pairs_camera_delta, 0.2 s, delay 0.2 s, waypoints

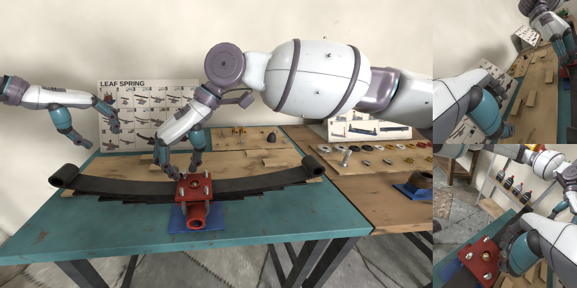R -82 62 419, 0 85 52, -94 18 -29, 22, tips 21 37 153, 34 79 154, 9 79 154. L -335 -26 482, 18 73 66, -69 57 -45, 57, tips 21 -19 153, 30 -97 155, 6 -96 155. Base. Head -4 31. Camera 395, 0 -86 -52

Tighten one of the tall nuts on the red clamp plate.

R: position x=-2 y=+1 z=-2 rotation rx=-0.4 ry=-41.5 rz=-25.9 grip=+1 thumb thumb_x=+0 thumb_y=+0 thumb_z=+0 index index_x=+0 index_y=+1 index_z=+0 middle middle_x=+0 middle_y=+0 middle_z=+0 | L: position x=+0 y=+0 z=-1 rotation rx=+0.0 ry=+0.1 rz=-0.1 grip=-1 thumb thumb_x=+0 thumb_y=+0 thumb_z=+0 index index_x=+0 index_y=-1 index_z=+0 middle middle_x=+0 middle_y=+0 middle_z=+0 | base forward=+0 left=+0 turn_left=+0.0
